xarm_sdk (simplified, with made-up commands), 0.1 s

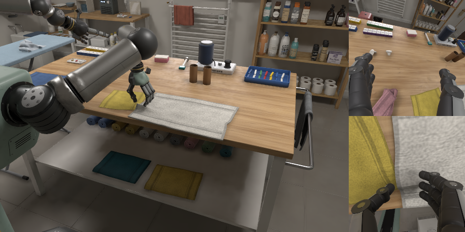R 581 -253 884, 0 -6 -100, -3 -100 6, 47, tips 0 -34 144, 23 32 146, 0 31 146, -23 32 146. L 738 75 1110, 81 -20 -55, -10 -97 20, 126, tips 0 76 145, 23 -74 147, 0 -74 147, -23 -74 147. Camera -398 -818 1466, 80 32 -51, 37 -93 -1
right.set_servo_cartesian([581.0, -252.8, 884.2, 176.7, 0.2, -2.0])
right.set_gripper_position(319)
right.move_thumb(0.0, -33.6, 144.3)
right.move_index(23.0, 31.8, 146.5)
right.move_middle(0.0, 31.5, 146.3)
right.move_ring(-23.0, 32.1, 146.2)
left.set_servo_cartesian([737.8, 75.0, 1110.4, 160.1, -54.5, 10.2])
left.set_gripper_position(850)
left.move_thumb(0.0, 75.7, 144.9)
left.move_index(23.0, -74.1, 146.5)
left.move_middle(0.0, -74.1, 146.5)
left.move_ring(-23.0, -74.1, 146.5)

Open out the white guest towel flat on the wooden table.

right.set_servo_cartesian([580.7, -252.6, 874.6, 176.7, 0.1, 0.1])
right.set_gripper_position(322)
right.move_thumb(0.0, -33.2, 144.3)
right.move_index(23.0, 31.4, 146.5)
right.move_middle(0.0, 31.6, 146.2)
right.move_ring(-23.0, 31.8, 146.1)
left.set_servo_cartesian([737.9, 75.1, 1110.3, 160.1, -54.4, 10.3])
